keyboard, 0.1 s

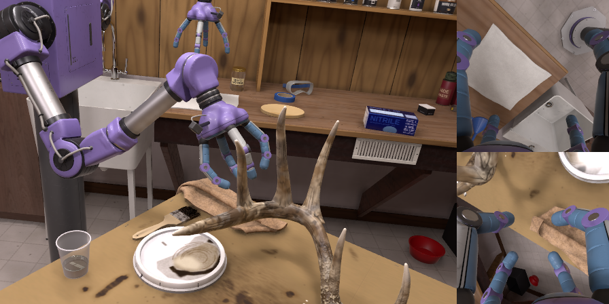R 78 431 857, 50 80 -33, -20 48 86, 86, tips 0 -53 179, 53 0 179, 0 53 179, -52 0 179. L -87 286 1711, 0 100 0, -10 0 -100, 195, tips 0 110 179, 110 0 179, 0 -110 179, -110 0 179. Camera 583, 4 41 91, 100 -9 0

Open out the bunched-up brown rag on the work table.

R> d8 f3 e4 l1 x7 thumb 0 -1 -1 index -3 0 -1 middle 0 -3 -1 ring 4 0 -1
